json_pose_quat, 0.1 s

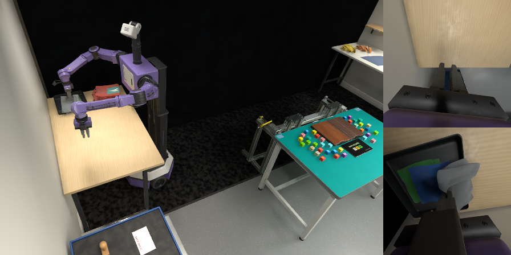R 520 -374 921, 0 1 -100, 12 99 1, 4. L 576 363 1096, 0 0 -100, -96 29 0, 16. Base. Camera 761 1651 2219, -47 -60 -65, -83 56 8
{"right": {"position": [0.520, -0.374, 0.921], "rotation": [0.002, 0.062, 0.998, 0.003], "gripper": 0.004}, "left": {"position": [0.576, 0.363, 1.096], "rotation": [0.001, 0.595, -0.804, -0.001], "gripper": 0.016}, "base": [0.000, 0.000, 0.000]}

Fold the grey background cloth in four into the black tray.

{"right": {"position": [0.515, -0.408, 0.911], "rotation": [0.002, 0.062, 0.998, 0.002], "gripper": 0.006}}
